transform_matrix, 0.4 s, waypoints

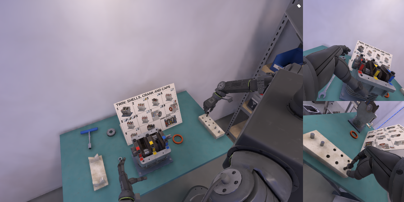R 356 -439 78, -1 0 -100, 39 92 0, 13, tips 13 21 104, 13 57 105, 5 36 62, -8 34 55, -18 33 50. L 417 205 227, 13 -92 -36, -98 -7 -19, 81, tips 12 25 95, 18 -104 95, 3 -104 96, -10 -104 93, -24 -101 75. Base. Camera 138 363 976, 48 -50 -72, -75 -66 -4
right matrix: -0.919 0.394 -0.006 0.356 0.394 0.919 0.000 -0.439 0.005 -0.002 -1.000 0.078; gripper: 0.013; thumb: 0.013 0.021 0.104; index: 0.013 0.057 0.105; middle: 0.005 0.036 0.062; ring: -0.008 0.034 0.055; little: -0.018 0.033 0.050
left matrix: -0.156 -0.979 0.134 0.417 -0.376 -0.067 -0.924 0.205 0.913 -0.195 -0.357 0.227; gripper: 0.081; thumb: 0.012 0.025 0.095; index: 0.018 -0.104 0.095; middle: 0.003 -0.104 0.096; ring: -0.010 -0.104 0.093; little: -0.024 -0.101 0.075
base: 0.000 0.000 0.000

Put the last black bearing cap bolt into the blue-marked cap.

right matrix: -0.925 0.380 0.000 0.357 0.380 0.925 -0.001 -0.436 -0.001 -0.001 -1.000 0.077; gripper: 0.008; thumb: 0.013 0.026 0.104; index: 0.013 0.053 0.105; little: -0.017 0.033 0.050
left matrix: -0.157 -0.978 0.134 0.416 -0.375 -0.067 -0.925 0.205 0.914 -0.195 -0.356 0.227; thumb: 0.013 0.026 0.094; middle: 0.004 -0.105 0.096; little: -0.024 -0.100 0.076
